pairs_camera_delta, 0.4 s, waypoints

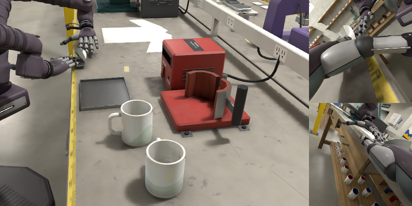R -382 -78 1197, -2 57 82, 32 -78 54, 32, tips 61 118 82, 27 160 110, 4 171 116, -19 161 111, -41 137 94. L -311 -203 1386, 12 99 12, -15 -10 98, 114, tips 127 22 46, 27 -164 105, 4 -171 116, -17 -155 119, -41 -136 96. Camera 1366, 3 -86 -50

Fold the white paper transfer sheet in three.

R: position x=-2 y=+4 z=+1 rotation rx=-1.1 ry=-0.6 rz=+0.8 grip=-1 thumb thumb_x=+0 thumb_y=+0 thumb_z=+0 index index_x=+0 index_y=+0 index_z=+0 middle middle_x=+0 middle_y=+0 middle_z=+1 ring ring_x=-1 ring_y=-8 ring_z=+8 little little_x=-1 little_y=-2 little_z=+2 | L: position x=+0 y=+3 z=+3 rotation rx=+1.3 ry=+0.3 rz=-0.2 thumb thumb_x=+0 thumb_y=+0 thumb_z=+0 index index_x=-1 index_y=+4 index_z=+5 middle middle_x=+0 middle_y=+0 middle_z=+1 ring ring_x=+0 ring_y=-3 ring_z=-3 little little_x=+0 little_y=-1 little_z=-1
